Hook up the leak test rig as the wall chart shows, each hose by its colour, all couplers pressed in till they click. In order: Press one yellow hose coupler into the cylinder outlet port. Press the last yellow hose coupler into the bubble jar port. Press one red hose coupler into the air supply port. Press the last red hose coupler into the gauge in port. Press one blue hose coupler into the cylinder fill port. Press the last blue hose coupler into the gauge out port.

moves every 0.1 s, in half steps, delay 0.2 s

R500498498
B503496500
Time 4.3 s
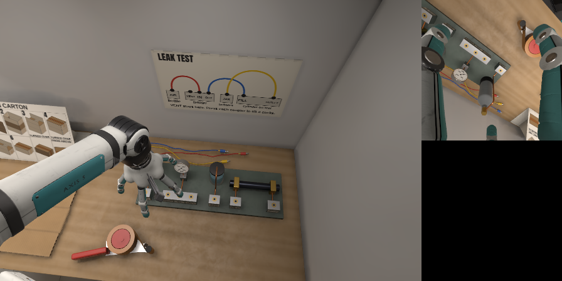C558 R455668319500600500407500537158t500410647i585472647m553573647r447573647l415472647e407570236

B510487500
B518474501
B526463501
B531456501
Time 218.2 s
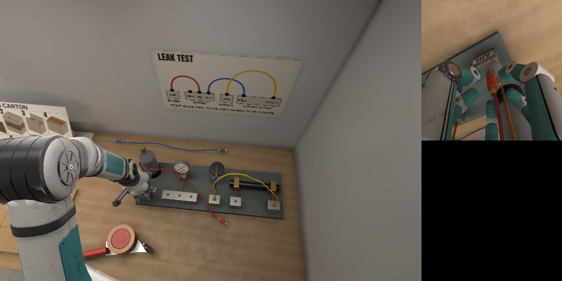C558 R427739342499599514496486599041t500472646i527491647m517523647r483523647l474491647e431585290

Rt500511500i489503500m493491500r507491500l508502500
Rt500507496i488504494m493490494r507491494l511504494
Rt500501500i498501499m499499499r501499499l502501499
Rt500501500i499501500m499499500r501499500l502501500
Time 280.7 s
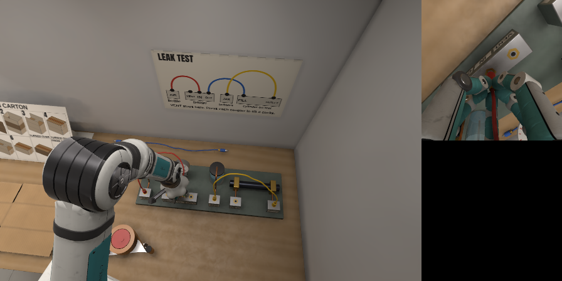C558 R464740338502600508524492597007t500488645i511496644m507509645r493509644l488496644e451586289

Rt500505497i493502496m495493495r504494496l506502496
Rt500506497i491503495m494491495r505493495l508503496
Rt500507497i491503495m494492495r506492495l508503496
Ri490503494m494491494l509503495
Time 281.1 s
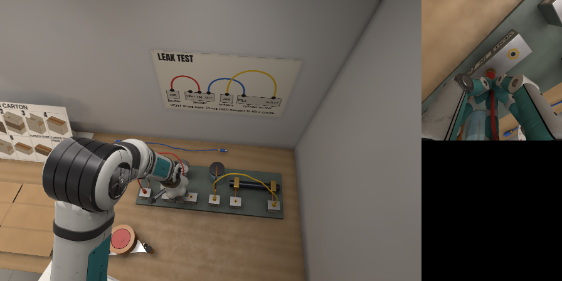C558 R464740338502600508524492597005t500490645i509497645m506508645r494509645l489497644e451586289

Rt500508496i489504493m493490493r507491494l510503494
Rt500509495i488504492m492489492r507490493l511504493
Rt500510494i487504491m492488491r508489491l512504492
Ri486505491m491487490r509488491l513504492
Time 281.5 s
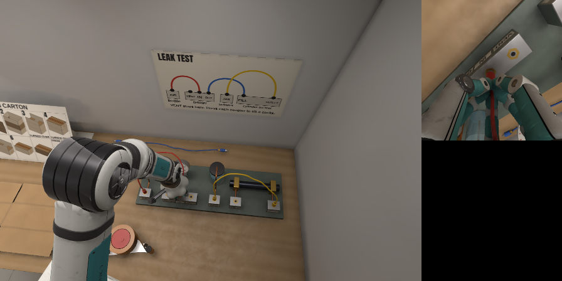C558 R464740338502600508524492597003t500490646i509497645m505508645r494508645l490497644e451586289

R500500498t500511493i485505490m490486489r509487490l514505491
R500504498t500512493i484505489m490485488r510486489l515505490
R500506498t500513492i483506488m489485487l516505489
R501510496i482506487m488484486r511485487l517506488
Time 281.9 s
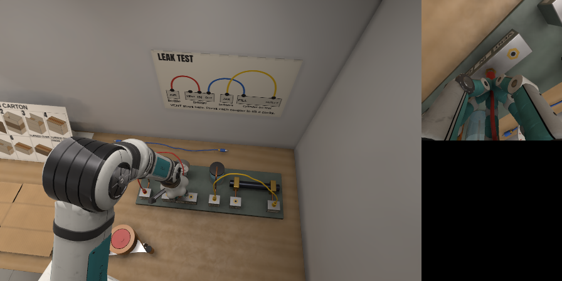C558 R464740338502600508524491597003t500490645i509497645m505507645r495508645l491497644e451586289

R501512496t500514491i481506486m488483486r511484487l518506488
R501514496t500515490i480507485m487482484r512483485l519506486
R501516496t500516490i479507484m487481484r513482485l520507486
R501516496i478507484m486480483r513481484l521507485
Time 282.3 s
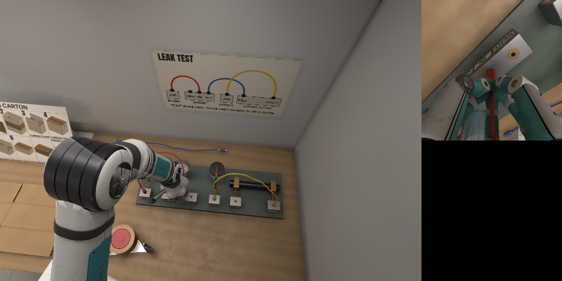C558 R464741338502600508524491597002t500491645i509497645m505507645r495508644l491497644e452587290

R501514496t500517489i477507482m485479482r514480483l522507484
R501514496t500518488i476508481m485479481r514480482l523507483
R501516496t500518487i475508480m484478479r515479481l524508482
R500518498t500519487i474508479m484477478r515478480l525508481
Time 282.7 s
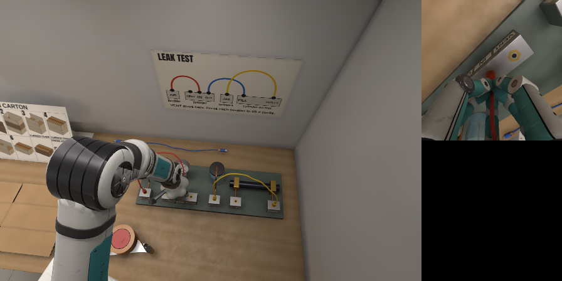C558 R464742338502600508524491597002t500491645i508497645m505507645r495508644l491497644e452587290

R500518498t500520486i474508478m483476477r516477479l525508480
R501518496i473508477m483476476r516476478l526508479
Rt500521485i472509476m482475475r516476477l527508478
Rm481474474r517475476l528509477
Rt500522484i470509474m481474473r517474474l529509476
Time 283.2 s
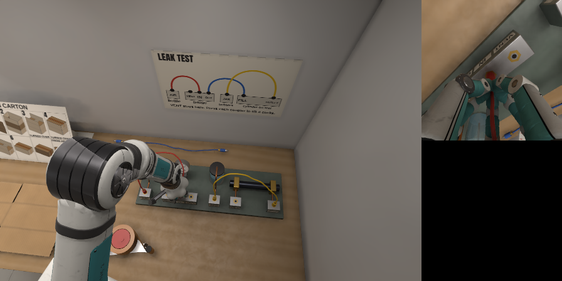C558 R464742338502600509524491597002t500492644i508498644m506507645r496509644l491497644e452587291

Rt500522483i470509473m480473472r518473473l529509475
Rt500523482i469509472m480472470r518472472l530509473
R501512496t500524482i468510471m479472469r518472471l531510472
R501508496t500524481i468510470m479471468r519471470
R503504496t500525481i467510469m478471467r519471469l532510471
R503500496t500525480i466510468m478470466r520470468l533510470
R502498498
R502496498
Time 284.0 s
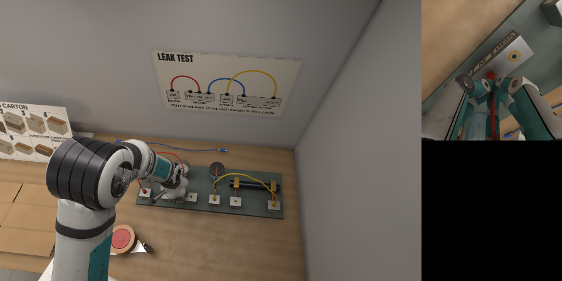C558 R464742338502600508524491597002t500492644i508498644m506507645r496508644l491498643e452587290

R502496498t500525481i467510469m478472468r518472470l531510471
R502498498t500521485i472509475m481476474r515476476l528509477
Rt500517488i476507481m483480480r512480482l523507482
Rt500514491i480506486m486483485r509483487l519506487
Rt500510494i485504490m489488489r506488491l514504491
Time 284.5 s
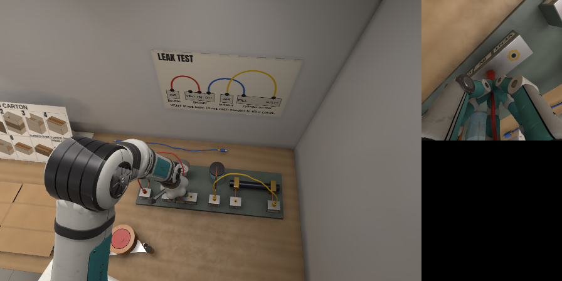C558 R464741338502600508524492597000t500492644i508498644m506505645r498507643l491498643e452587290

Rt500506497i491502495m493492494r503492496l508502496
Rt500502499i496501498m496497497r500497499l503501499
hold
hold
Rr501495498
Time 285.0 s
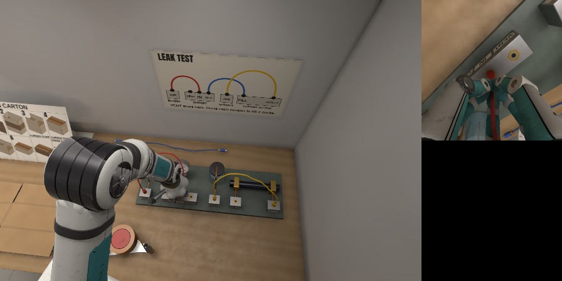C558 R464741338502600508524492597001t500491645i508497645m506506645r497508644l491497644e452586290

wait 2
Rt500501499i499501499m498499499r499498499l501501499
Rt500497501i503500501m501503501r496502501l498499501
Rt500495501i505499501m502506501r495504501l495499501
Rt500495501i505499501m502505501r496504502l495499502
Rm502504501
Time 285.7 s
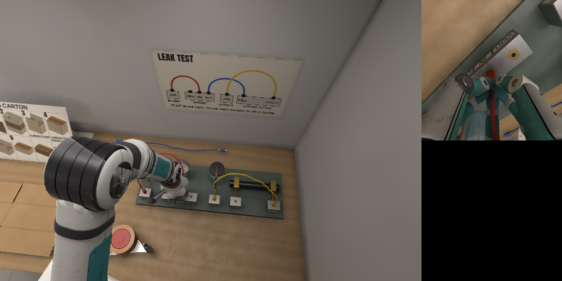C558 R464741338502600508524492597006t500489646i510496646m507508646r494509645l490496645e452586290

Rt500498500i503499501m502503501r498502501l497499501
R501500496t500495500i505498500m503504500r497504500l495498500
R500504498t500495500i506498500m504505500r496505500l495498500
R500510498r497504500
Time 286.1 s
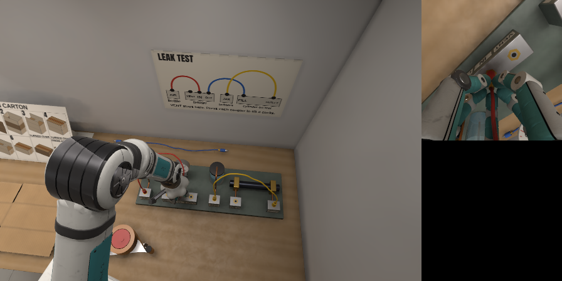C558 R464741338502600508524492597017t500483646i515495647m509513647r491513647l484495647e452587290

R500516498t500498500
R502518498
R503516496
R501508496
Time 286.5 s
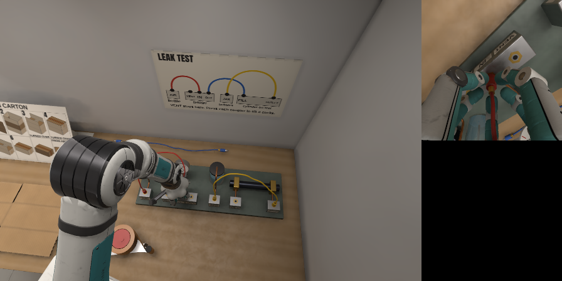C558 R464744338502600508524492597026t500479647i520493646m512517647r488517647l481494647e452588291

hold
hold
Rt500502500i498501500m498498500r502498500l503501500
Rt500505500i496502500m497496500r503496500l505502500
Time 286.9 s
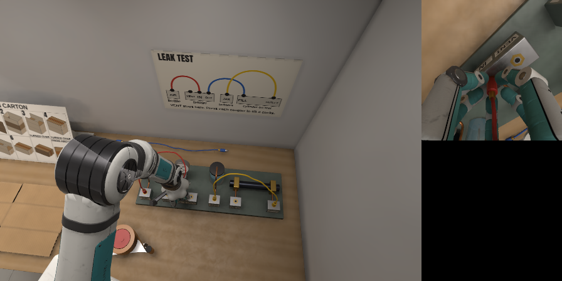C558 R464745338502600508524492597026t500479647i520493646m513517647r488517647l480494647e452590293

Ri496502500m497496500r503495500
Rt500504500i495501500m497496500l504501500
Rt500504498i495501497m497495497r504495497l506502497
Rt500501500i499500500m500499500r501499500l501500500
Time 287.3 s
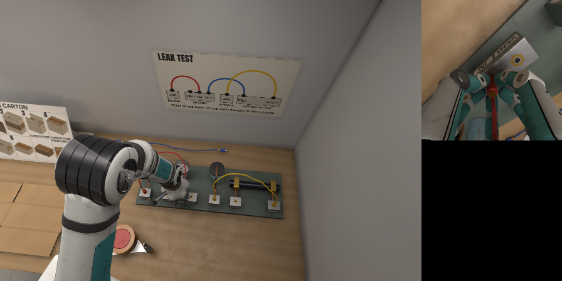C558 R464745338502600508524492597018t500484647i517495647m510514647r490513647l484495647e452590293

Rt500503500i498501500m498497500l502501500
Rt500505498i493502497m495493496r505493496l508502496
Rt500513493i482506489m488484488r512484488l519506488
Rt500518489i475508483m484478482r516478482l526508482
Rt500518489i476508483m484479482r516478482l525508482
Ri476508483
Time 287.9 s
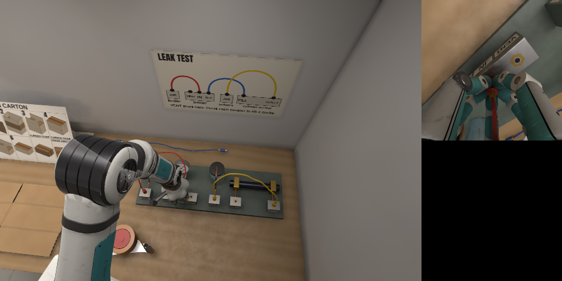C558 R464746338502600508524492597011t500487646i513496646m508511646r492511646l488496646e452590293

Rt500518488i475508482m484479481r516478481l525508481
Rm484478481
Rr517478480l526509480
Rt500519488i474508481m483477480r517477480
Rt500519487i474508480m483477479r517477479l527509479
R502496498
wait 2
R500494500
R500492498
R500490498
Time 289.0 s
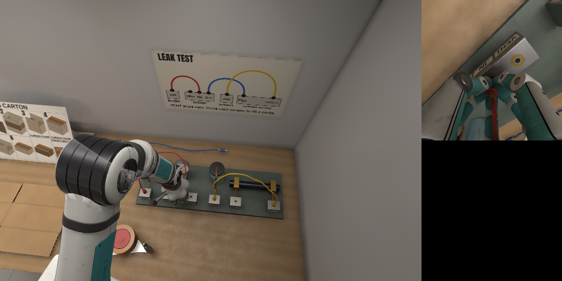C558 R464746338502600508524492597009t500488646i513496645m508510646r492510646l489496646e453590293

R500488498
hold
R500488498
hold
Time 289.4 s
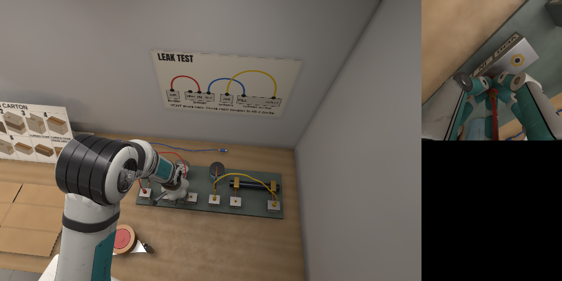C558 R464745338502600508524492597009t500488646i513496645m508510646r492510646l489496646e452590292

hold
R500488498
hold
R500488498
R502488500
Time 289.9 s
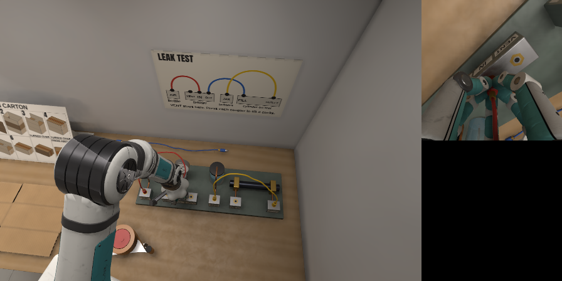C558 R464745338502600508524492597009t500488646i513496645m508510646r492510646l489496646e452589292

hold
R500490498
hold
hold
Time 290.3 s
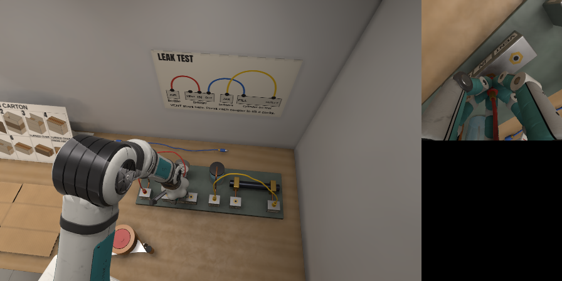C558 R464744338502600508524492597009t500488646i513496645m508510646r492510646l489496646e452588292

hold
R500494498t500522484i470510475m480474474r520474474l531510474
R500492498t500526480i465511468m477469467r523469467l536512467
R500488498t500527479i464511467m477469466r523469465l536512466
R500488498m477469465l536512466
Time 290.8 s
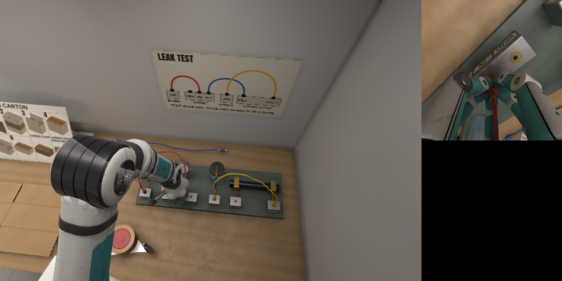C558 R464743338502600508524492597009t500488645i513496645m508510646r493510646l489496645e452588291

R500490498r523469465
R501492496
hold
hold
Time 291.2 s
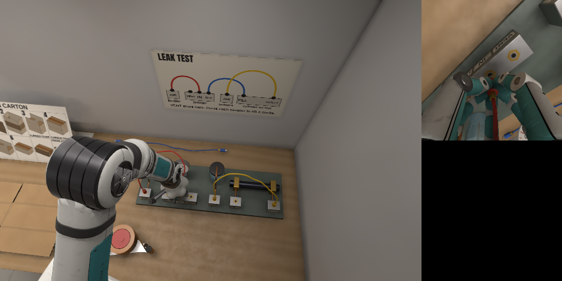C558 R464741338502600508524492597008t500488645i512496645m508510646r493510646l489497645e452587290

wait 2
R501498496
hold
R501500496
R503504496
R503508496
R500508498
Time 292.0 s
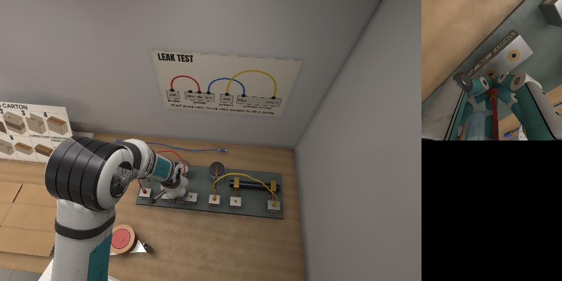C558 R464741338502600508524492597008t500488645i512496645m508510646r493510646l489497645e452587290

R500508498
R501508496
R501508496
hold
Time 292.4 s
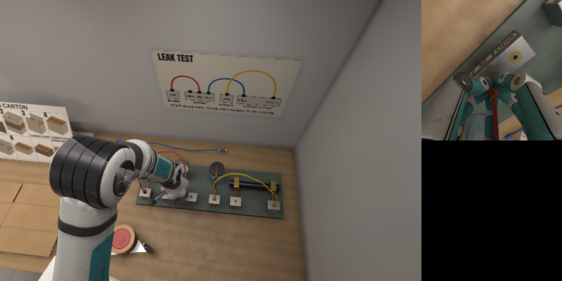C558 R464743338502600508524491597008t500488645i512497645m508510646r493510646l489497645e452588291

R502504498
hold
hold
hold
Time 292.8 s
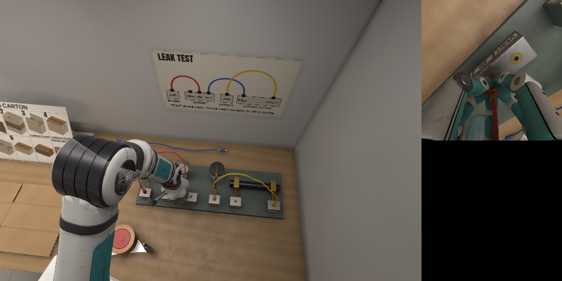C558 R465744338502600508524491597008t500488645i512497645m508510646r493510646l489497645e452589292

R501502496
R501504496
R501506496
R500506498
R500506498
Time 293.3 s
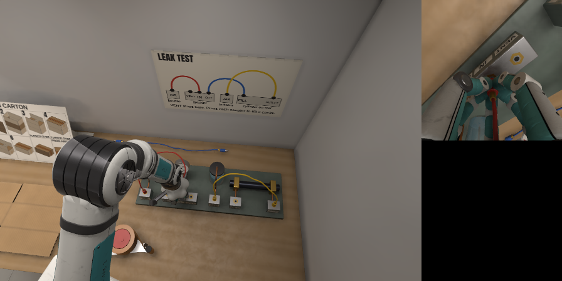C558 R465744338502600508524491597008t500488645i512497645m508510646r493510646l489497645e452589292

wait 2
R501506496
R501508496
R501510496
R501512496
hold
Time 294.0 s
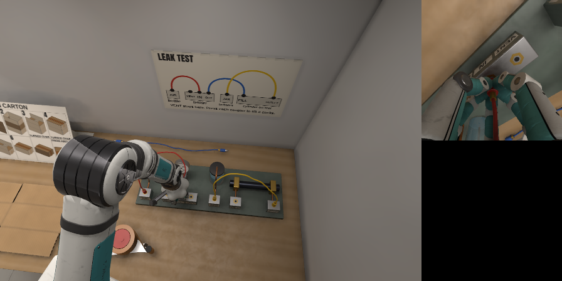C558 R464745338502600508524491597008t500488645i512497645m508510646r493510646l489497645e452589292

hold
R501512496
R501514496
R500514498
R501512496
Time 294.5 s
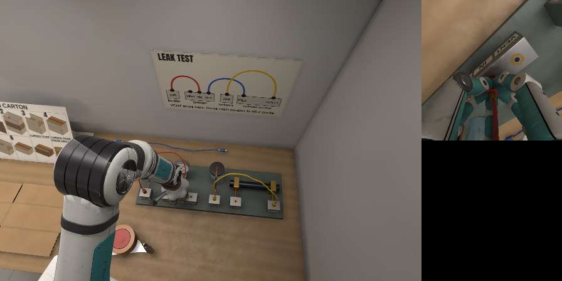C558 R464745338502600508524491597008t500488645i512497645m508510646r493510646l489497645e453590293

R501510496
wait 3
R500512498
R500514498
R501516496
hold
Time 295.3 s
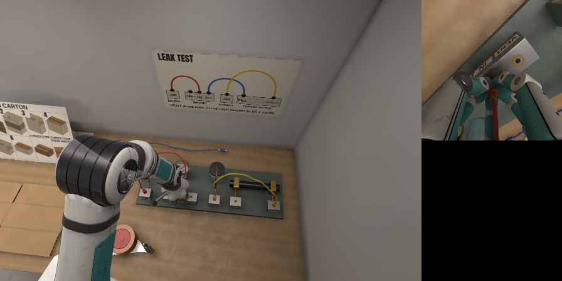C558 R464746338502600508524491597008t500488645i512497645m508510645r493509645l489497645e453590293

hold
R500516498
R500518498
R500520498
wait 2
R500518498
R501514496
R501508496
